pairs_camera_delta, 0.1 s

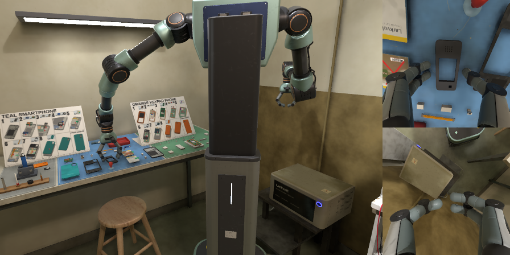R 580 -125 1401, 3 96 27, -93 -7 36, 13, tips 0 -15 130, 12 14 130, -12 15 131. L -447 165 1273, 3 96 26, -80 18 -57, 61, tips 0 40 146, 12 -38 147, -12 -38 147. Base. Camera 511, -3 -96 -27

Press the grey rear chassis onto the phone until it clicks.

R: position x=+0 y=+0 z=+0 grip=+1 thumb thumb_x=+0 thumb_y=+0 thumb_z=+0 index index_x=+0 index_y=+0 index_z=+0 middle middle_x=+0 middle_y=+0 middle_z=+0 | L: position x=+0 y=+3 z=+1 rotation rx=+0.0 ry=+0.0 rz=+0.1 grip=+1 thumb thumb_x=+0 thumb_y=-1 thumb_z=+0 index index_x=+0 index_y=+0 index_z=+0 middle middle_x=+0 middle_y=+0 middle_z=+0 | base forward=+0 left=+0 turn_left=+0.0
